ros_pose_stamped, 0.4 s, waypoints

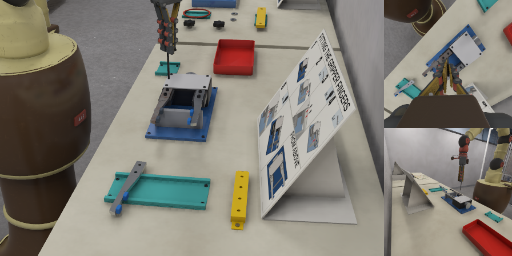R 467 62 207, -3 1 -100, 44 90 -1, 4. Base. Camera 984 -1097 691, -32 80 -50, 93 36 -1
pose: {position: {x: 0.4666, y: 0.0616, z: 0.2068}, orientation: {x: -0.228, y: -0.974, z: -0.001, w: 0.014}}
gripper: {position: 0.0039}
base: {forward: 0.0000, left: 0.0000, turn_left: 0.000}

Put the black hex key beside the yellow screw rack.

pose: {position: {x: 0.5757, y: -0.0457, z: 0.2096}, orientation: {x: -0.178, y: -0.984, z: -0.001, w: 0.015}}
gripper: {position: 0.0000}
base: {forward: 0.0001, left: -0.0002, turn_left: 0.000}
